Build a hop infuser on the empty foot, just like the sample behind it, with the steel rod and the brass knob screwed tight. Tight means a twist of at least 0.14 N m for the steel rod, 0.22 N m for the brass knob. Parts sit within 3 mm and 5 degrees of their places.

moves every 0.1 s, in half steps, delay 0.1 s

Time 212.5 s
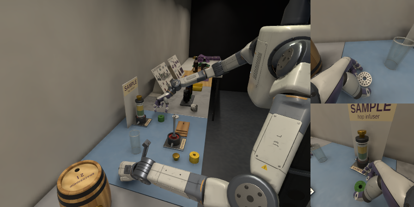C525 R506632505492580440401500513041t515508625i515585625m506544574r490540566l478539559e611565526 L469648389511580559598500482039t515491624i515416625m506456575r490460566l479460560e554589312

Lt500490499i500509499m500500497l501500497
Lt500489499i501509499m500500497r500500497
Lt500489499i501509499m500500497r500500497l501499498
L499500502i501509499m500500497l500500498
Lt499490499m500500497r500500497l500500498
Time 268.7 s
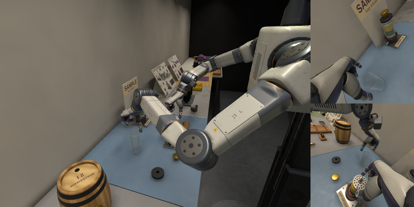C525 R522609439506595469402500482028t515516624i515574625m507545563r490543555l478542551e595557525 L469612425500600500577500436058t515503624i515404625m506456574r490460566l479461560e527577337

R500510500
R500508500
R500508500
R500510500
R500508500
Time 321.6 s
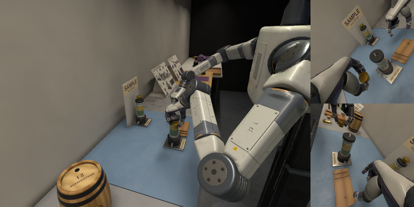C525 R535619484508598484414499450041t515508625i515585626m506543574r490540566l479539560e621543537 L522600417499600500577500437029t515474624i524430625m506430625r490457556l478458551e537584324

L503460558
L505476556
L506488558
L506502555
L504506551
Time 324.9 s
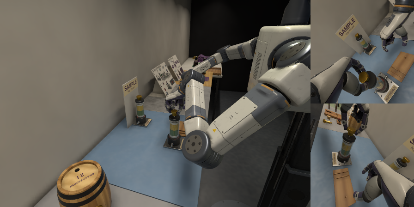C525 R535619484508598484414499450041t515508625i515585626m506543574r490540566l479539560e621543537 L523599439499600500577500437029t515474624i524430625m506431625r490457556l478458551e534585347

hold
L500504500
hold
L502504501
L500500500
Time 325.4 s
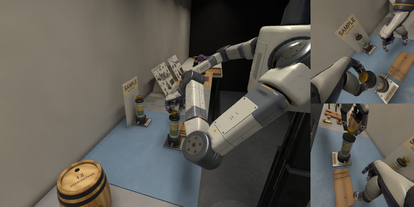C525 R535619484508598484414499450041t515508625i515585626m506543574r490540566l479539560e621543537 L523600438499600500577500437029t515474624i524430625m506431625r490457556l478458551e534585347

hold
hold
L502500501
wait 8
L500500500500514500500
L500498500500530500500
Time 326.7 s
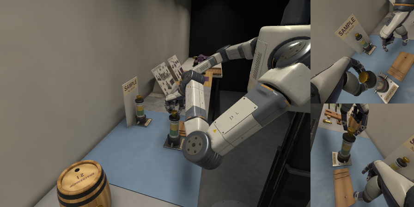C525 R535619484508598484414499450041t515508625i515585626m506543574r490540566l479539560e621543537 L523600438499600500575500434029t515474624i524430625m506431625r490457556l478458551e534585346

L500498500500548500500
L498500499500560500500
L498500499500564500500
L500500500501566498500
L500500500501568498500
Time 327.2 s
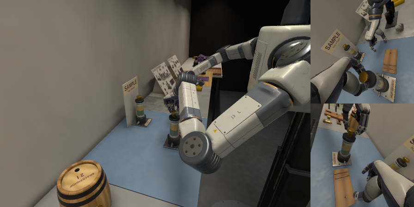C525 R535619484508598484414499450041t515508625i515585626m506543574r490540566l479539560e621543537 L523600438499600499533500406029t516474624i524430625m506431625r490457556l478458551e529579337

L500500500501568498500
L500500500500568500500
L500500500500568500500
L500500500500568500500
L499500502500568500500
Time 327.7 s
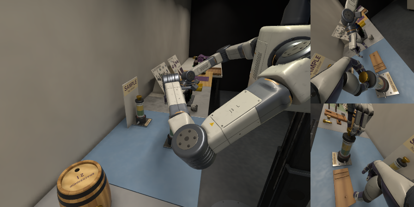C525 R535619484508598484414499450041t515508625i515585626m506543574r490540566l479539560e621543537 L522600438499600500475500403029t516474624i524430625m506431625r490457556l478458551e523571337

L499500502500568500500
L497500500501566498500
L498500499500566500500
L498500499500568500500
L499500502500568500500t499488497i499507499m500506497
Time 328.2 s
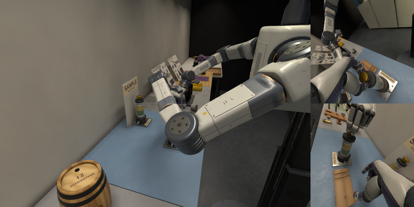C525 R535619484508598484414499450041t515508625i515585626m506543574r490540566l479539560e621543537 L522600438500600501424500435029t516474624i524430625m506431625r490457556l478458551e519567348

L499500502500568500500
L500502500500568500500
L500502500500568500500
L499502502499568502500e485454555
L499502502499566502500e478432550
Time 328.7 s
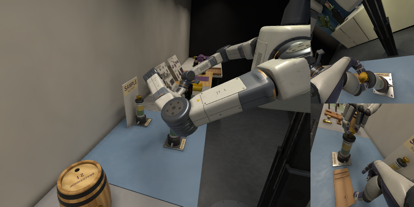C525 R535619484508598484414499450041t515508625i515585626m506543574r490540566l479539560e621543537 L522600439500600501401500489029t515474624i524430625m505431624r490457556l478458551e517560363

L499502502500566500500e481424550
L499502502500564500500e490430552
L499502502500554500500
L499502502500538500500e501470533
L497502500500522500500
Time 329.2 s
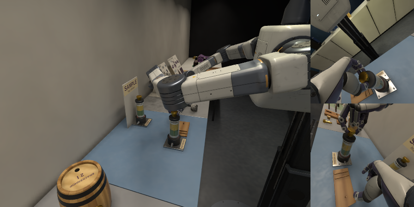C525 R535619484508598484414499450041t515508625i515585626m506543574r490540566l479539560e621543537 L522600439501600501408500538029t515474624i524430625m505431624r490457556l478458551e514546374

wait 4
L499500502500500500500
hold
hold
hold
Lt500493499i500505499m500504499
Lt500499500i500501500m500501500
Lt500502500i500498500m500498500
L498502499t500504500i500496500m500496500
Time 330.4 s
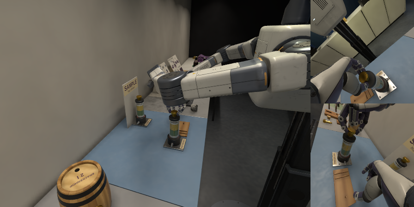C525 R535619484508598484414499450041t515508625i515585626m506543574r490540566l479539560e621543537 L522600439501600500409500542030t515475624i524429626m505430624r490457556l478458551e514545375

Lt500507500i500494500m500494500r500501501l500501501
Lt500507501i500495500m501493501r500501502l500500503
Lt500505500m501496501r500502506l501502505
Lt500503500m501499501r500501504l500501503
L502500501500492500500r500501507l501502504
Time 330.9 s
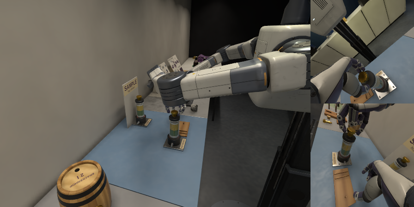C525 R535619484508598484414499450041t515508625i515585626m506543574r490540566l479539560e621543537 L522600439501600501409500542045t515482624i524422625m506422625r490459560l478460555e514545375

L502500501500474500500r500501505
L500500500500450500500r500501503l501501503
L500500497500424500500r500500502e486514433
L500502497502408501500r500500501
L500500497502400501500l500500501
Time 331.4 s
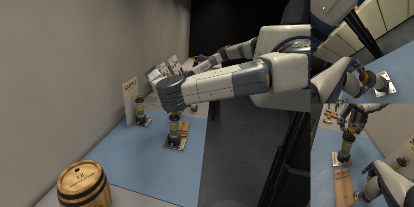C525 R535619484508598484414499450041t515508625i515585626m506543574r490540566l479539560e621543537 L522600439500600500400500501046t515483624i524422625m507423625r490460566l479461559e512548362

L500498497501400498500e494512403
L500500497501398498500
L500500497500400500500
L501500498502400501500
L503500500503404500500
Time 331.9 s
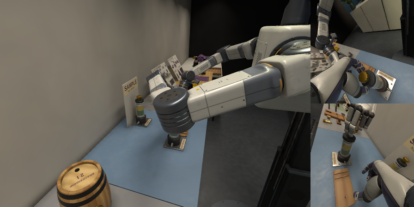C525 R535619484508598484414499450041t515508625i515585626m506543574r490540566l479539560e621543537 L522600438499600499436499423046t515483624i524422625m507423625r490460566l479461560e512549340

L506500500503406500500e516522448
L504498501502408501500e532566469
L502500501500404500500e537584487
L500500503500400500500
L500500503500400503500
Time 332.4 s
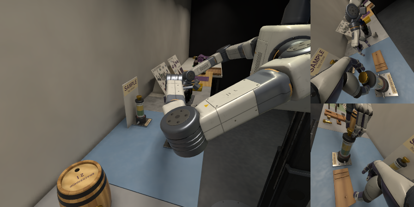C525 R535619484508598484414499450041t515508625i515585626m506543574r490540566l479539560e621543537 L523600438500600500515500401046t515483624i524422625m507423625r490460566l479461560e518562333

L503500503500400503500
L503500503500418500500
L502500501500438500500
L498500499499466502500
hold
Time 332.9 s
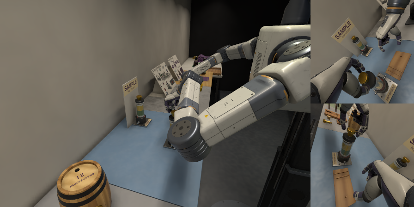C525 R535619484508598484414499450041t515508625i515585626m506543574r490540566l479539560e621543537 L523600439500600501576500435046t515483624i524422625m507423625r490460566l479461560e522571343

hold
Lt500494500i500506500m500506500
Lt500498500i500501500m500501500
Lt501494499i499503499m500503499r500500499l500500499
Lt500496500i500506500m500506500r499500500l500499500
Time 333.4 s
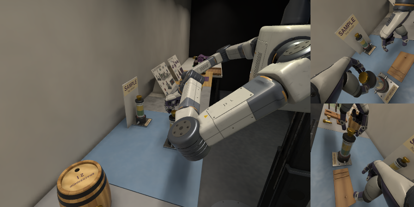C525 R535619484508598484414499450041t515508625i515585626m506543574r490540566l479539560e621543537 L523600439500600500577500436040t515480624i524425625m507425625r490460566l479461560e522571344

Li500505500m500505500r500500501
Li500504500m500505500r500500501l500500501
Lt500502500i500505500m499500500
Lt500496499i500503499m500503499r500500499l500500499
Lt501490498i499505499m500505498r500500497l501500497
hold
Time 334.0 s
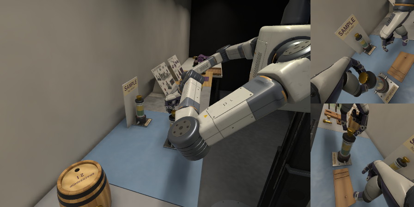C525 R535619484508598484414499450041t515508625i515585626m506543574r490540566l479539560e621543537 L523600439500600500577500436031t515476624i524431625m506431625r490460565l479461559e522571344

Lm500505499r500500497l501500497
Li500505499r500500497
Lr500500497l500500498
Lr500500497l500500498
hold
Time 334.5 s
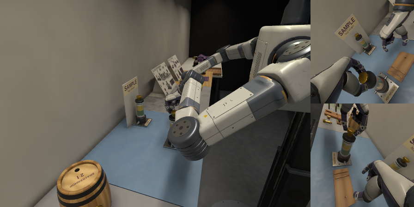C525 R535619484508598484414499450041t515508625i515585626m506543574r490540566l479539560e621543537 L523600439500600500577500436030t515476624i524431625m507431625r490460560l479461555e522571344

Lt501491498m499506498r500499497l500499498
L502502501500508500500i499506499l500499498
L500502500500522500500t501490498r500499497l500499498
L500500500500540500500r500499498l500499498
L500500500500558500500t500488497
L500500500500568500500i499507498m500506498r500499499l500499499
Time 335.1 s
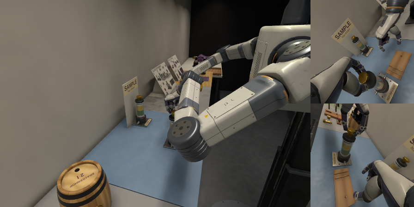C525 R535619484508598484414499450041t515508625i515585626m506543574r490540566l479539560e621543537 L523600439499600500563500422029t516476624i524431625m506431625r490459557l478459551e521568338

L498500499500574500500r500499499
L497500500500574500500
L497500500500574500500r499499499
L497500500501574498500
L497500500501574498500
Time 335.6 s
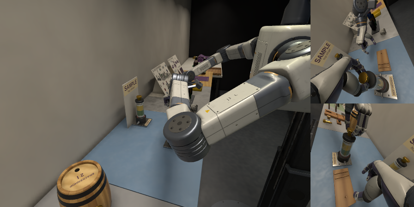C525 R535619484508598484414499450041t515508625i515585626m506543574r490540566l479539560e621543537 L523600439499600500503500400029t515476624i524432625m505432625r490458556l478458551e517559333

L497500500500572500500
L497500500500572500500
L497500500500574500500
L497500500500574500500
L499500502498576499500
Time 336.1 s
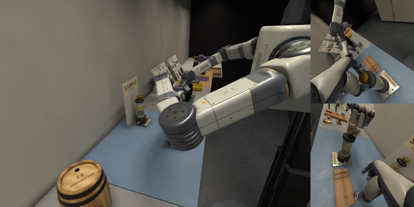C525 R535619484508598484414499450041t515508625i515585626m506543574r490540566l479539560e621543537 L522600439499600501442500419029t516475624i524432625m505432625r490457556l478458551e515556341

L499500502498574499500t498488497m501506498e492486564
L499500502499574502500
L499500502499574502500
L499500502499576502500
L499502502497574500500
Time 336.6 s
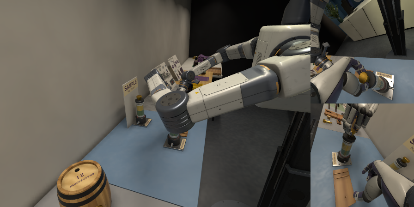C525 R535619484508598484414499450041t515508625i515585626m506543574r490540566l479539560e621543537 L522600439500600502404500471029t516475624i524432625m506432625r490457556l478458551e514553358

L499502502497574500500
L499500502499574502500e507474569
L497500503499566502500e502460559
L497500503499552502500e499458547
L497500503499534502500
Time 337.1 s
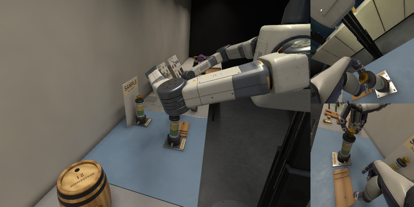C525 R535619484508598484414499450041t515508625i515585626m506543574r490540566l479539560e621543537 L522600439501600502405500531029t516475624i524431625m507431625r490457556l478458551e514546373

Le500484518
hold
L497500503499502502500
hold
hold
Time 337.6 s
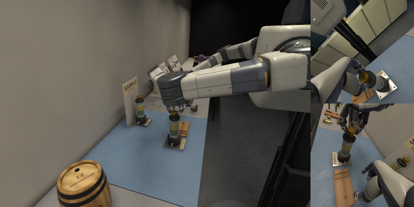C525 R535619483508598484414499450041t515508625i515585626m506543574r490540566l479539560e621543537 L522600439501600501409500542029t516475624i524431625m507431625r490457556l478458551e514544374

L499500502500500500500
hold
Lt497489497
hold
Lt498491498i499506498m500506498
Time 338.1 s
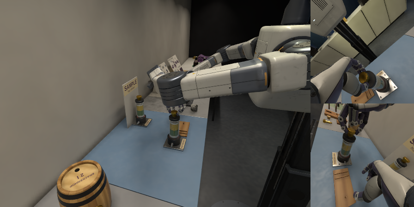C525 R535619484508598484414499450041t515508625i515585626m506543574r490540566l479539560e621543537 L522600439502600502409501542029t515475623i524431625m507431625r490457556l478458551e514544374

Lt500496499i500503499m500502499
Lt501501500i500499500m500499500
Lt500503500i500497500m500497500
Lt500505500i500496500m500496500
Lt499507500i499494500m500493500r500500503l500501503
Li499495500m500495500r500501503
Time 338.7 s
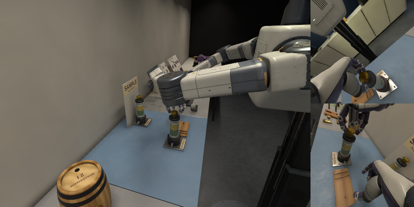C525 R535619484508598484414499450041t515508625i515585626m506543574r490540566l479539560e621543537 L522600439501600502409500542039t515480624i524426625m507426625r490458556l478458551e514544374

Lt500504501r500502507l501502506
Lr500501504l501501503
L500500500499484502500l500500503
L498502499499462502500r500500502l500500502
L498502496499436502500
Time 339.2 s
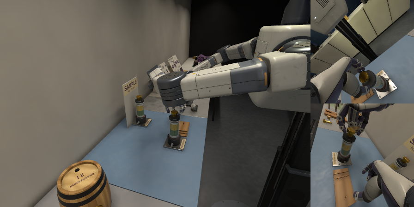C525 R535619484508598484414499450041t515508625i515585626m506543574r490540566l479539560e621543537 L522600439500600501405500530046t515484625i524423625m507423625r490459562l478460557e514545372

L500500494500416500500r500500502e485514422
L501500496500404500500r500500502l501500501
L500500497501398498500
L501500498501398498500e496508402
L501500498501398498500r500501501l500501501
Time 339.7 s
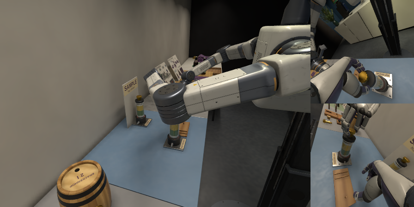C525 R535619484508598484414499450041t515508625i515585626m506543574r490540566l479539560e621543537 L522600438500600500413500450046t515484625i524423625m507423625r490459565l479460559e511549350

L501500498502400501500
L503500500502402501500
L503500500503408500500
L504500501501410498500e514526459
L504500501501410498500e531574476
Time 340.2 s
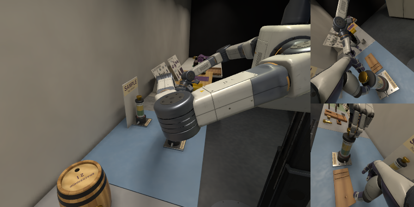C525 R535619484508598484414499450041t515508625i515585626m506543574r490540566l479539560e621543537 L523600438499600500480500402046t515484625i524423625m507423625r490460566l479461560e513549334

L502500501500404500500e536588494
L500500500499400502500
L499498502500398503500
L500498503500406503500
L500500503500424500500
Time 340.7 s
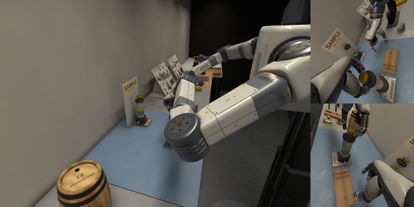C525 R535619484508598484414499450041t515508625i515585626m506543574r490540566l479539560e621543537 L523600438499600500561500421046t515484625i524423625m507423625r490460566l479461560e520566338

L500500503500450500500
L500502500499476502500
hold
hold
Lt500489500i500510500m500510500
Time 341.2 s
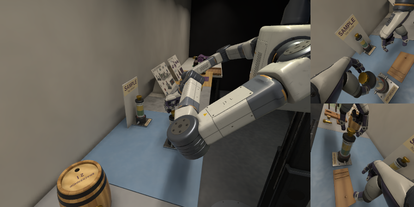C525 R535619484508598484414499450041t515508625i515585626m506543574r490540566l479539560e621543537 L523600439499600500577501436046t515484625i524423625m507423625r490460566l479461560e522570343

L500500500498500499500t500488500i500511500m500512500
Lt500496500i500505500m500504500
Lt500495499m500501499r500500499l500500499
Lt501489497i499502499m499503498r500500497l501500498
Lt501485496i499505499m499506498l501500497
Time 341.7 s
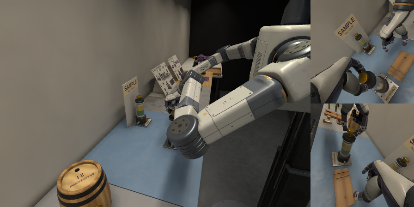C525 R535619484508598484414499450041t515508625i515585626m506543574r490540566l479539560e621543537 L523600439500600499577500436031t515476624i524430625m506430625r490460565l479461559e521570344

Lt501487497r500500497
Lt501487497i500507499m500507498r500500497l501500497
hold
Lr500500497l500500498
Lr500499497l500500498
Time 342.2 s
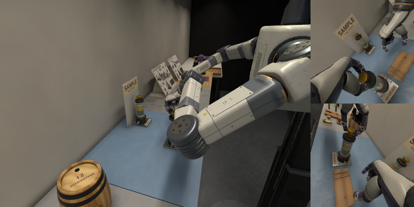C525 R535619484508598484414499450041t515508625i515585626m506543574r490540566l479539560e621543537 L523600439500600500577500436029t515475624i524431625m506431625r490460561l479461555e521570344

L499500502500502500500
L500500503500514500500r500499498l500499498
L499500502500528500500
L499500502500548500500
L499500502500562500500i499505499r500499498l500499499
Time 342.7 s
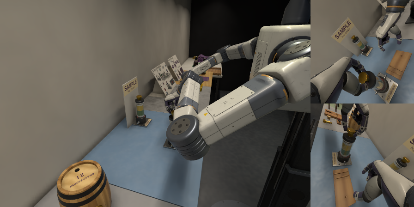C525 R535619484508598484414499450041t515508625i515585626m506543574r490540566l479539560e621543537 L523600439499600499564500423029t516476624i524431625m506431625r490459558l479460552e520567340

L499500502500572500500
L497502500501574498500e482458466
L497502500501574498500t500486497r500498499l500499499
L499502502501572498500
L497502500500574500500
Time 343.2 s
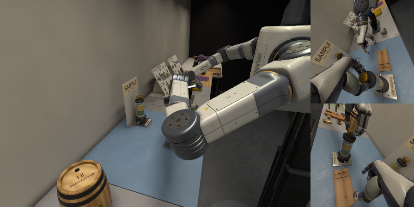C525 R535619484508598484414499450041t515508625i515585626m506543574r490540566l479539560e621543537 L523600439499600500504500400029t517476624i524431625m506431625r490457556l478459551e516558333

L497502500500574500500
L497502500501576498500t498486497m500505499
L497502500500574497500
L497502500498574499500
L499502502500574500500
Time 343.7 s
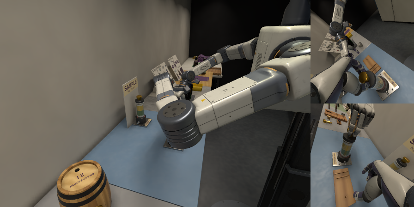C525 R535619484508598485414499450041t515508625i515585626m506543574r490540566l479539560e621543537 L522600438499600500443500418029t517475624i524430625m506431625r490457556l478459551e514555340

L499502502500576500500
L499502502500576500500
L499502502498574499500t497488497i499507498
L499502502497574500500e499482572
L499502502497574500500
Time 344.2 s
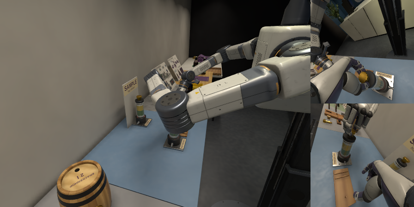C525 R535619484508598485414499450041t515508625i515585626m506543574r490540566l479539560e621543537 L522600439500600501405500470029t516474624i524430625m506431625r490457556l478459551e513553356

L499500502499574502500
L500500503500574500500
L500500503497572500500e507470566
L500500503497562500500e503460555
L499500502499546502500
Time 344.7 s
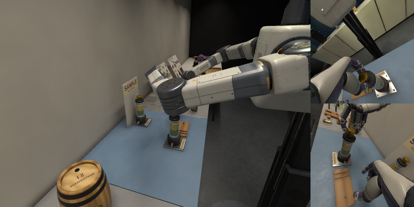C525 R535619484508598484414499450041t515508625i515585626m506543574r490540566l479539560e621543537 L522600439501600501405500531029t515474624i524430625m506430625r490457556l478459551e514547372

L499500502499526502500
hold
hold
Lt498491498i499506499m500506498
Lt499496499i500502499m500502499
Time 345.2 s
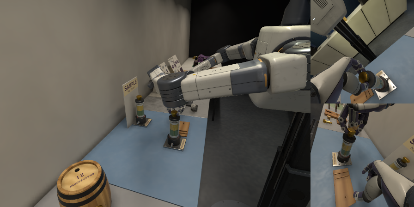C525 R535619484508598484414499450041t515508625i515585626m506543574r490540566l479539560e621543537 L522600439500600501409500541029t515474624i524430625m506430625r490457556l478459551e514545374

L499500502500502500500t500501500i500499500m500499500
Lt500503500i500497500m500497500
Lt500505500i500496500m500496500
Lt500509500i500493500m500493500r500501502l500501501
Lt500507500m500495500r500502506l501502505
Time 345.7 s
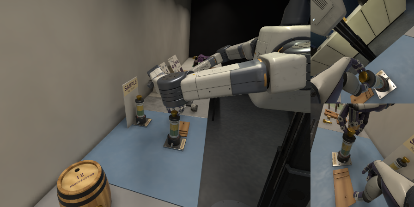C525 R535619484508598484414499450041t515508625i515585626m506543574r490540566l479539560e621543537 L522600439501600501409500542040t515479624i524425625m506425625r490457556l478459551e514545374

Li500498500m500498500r500502504l500501504
L501500498500498500500r500503504l501501506
L501500498500482500500r500502504
L500500500500460500500l501501504
L500502500500434500500l500500502e490510447
